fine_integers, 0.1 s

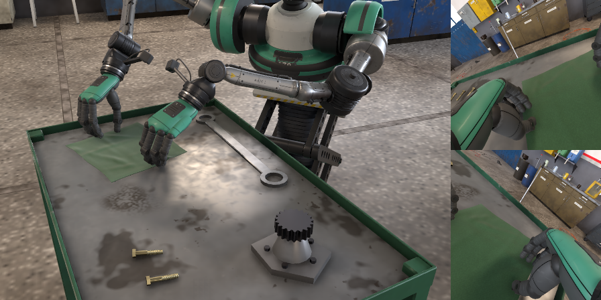R 665 -284 860, 18 15 -97, 96 -23 14, 40, tips 14 7 124, 21 62 125, 4 62 125, -12 59 122, -28 63 110. L 708 -107 857, 11 -23 -97, -95 25 -17, 17, tips 17 -30 123, 21 -62 125, 4 -62 125, -12 -59 122, -28 -63 109. Camera 1445 425 1357, -79 -38 -48, -44 90 -1
66464,-28360,86011,-24324,-19458,-3747,3978,1377,746,12397,2091,6218,12518,418,6231,12499,-1238,5924,12187,-2788,6335,10955,70831,-10715,85678,18538,-24432,3899,1715,1687,-3017,12344,2087,-6219,12517,420,-6245,12492,-1233,-5902,12180,-2766,-6271,10946

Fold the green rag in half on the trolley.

67188,-28682,84783,-24612,-19601,-4224,2331,1485,1426,12423,2091,5818,12518,418,5830,12499,-1239,5317,12187,-2787,5741,10955,71539,-10865,84900,18630,-24617,4264,1321,1479,-3109,12445,2087,-5819,12517,420,-5845,12493,-1233,-5402,12180,-2766,-5675,10946
